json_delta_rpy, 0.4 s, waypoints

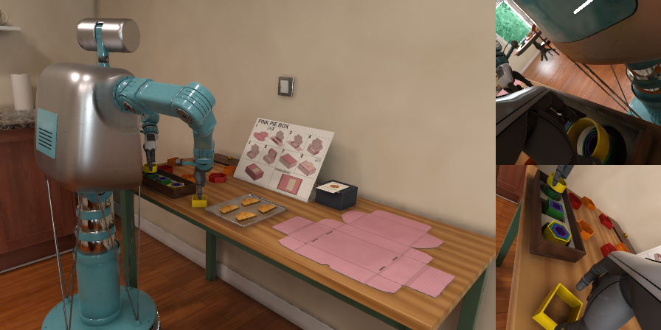R 275 -304 49, 0 0 -100, 64 77 0, 37, tips 15 11 125, 15 83 126, 6 43 74. L 283 54 68, 0 0 -100, 42 91 0, 34, tips 15 -13 124, 15 -81 126, 6 -44 63. Base. Camera -602 -1400 562, 69 67 -28, 71 -71 4

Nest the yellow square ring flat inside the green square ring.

{"right": {"position": {"x": -0.5, "y": 0.9, "z": -2.2}, "rotation": {"roll": -0.1, "pitch": 0.1, "yaw": 0.0}, "grip": 0.48, "thumb": {"thumb_x": 0.0, "thumb_y": -5.5, "thumb_z": 0.0}, "index": {"index_x": 0.0, "index_y": 6.0, "index_z": 0.0}, "middle": {"middle_x": -0.7, "middle_y": 0.0, "middle_z": -0.4}}, "left": {"position": {"x": 0.6, "y": 1.6, "z": -2.5}, "grip": 0.20, "thumb": {"thumb_x": 0.1, "thumb_y": -13.3, "thumb_z": -1.0}, "index": {"index_x": 1.2, "index_y": 13.9, "index_z": -1.3}, "middle": {"middle_x": 0.0, "middle_y": -0.1, "middle_z": 0.0}}, "base": {"forward": 0.0, "left": -0.2, "turn_left": 0.0}}
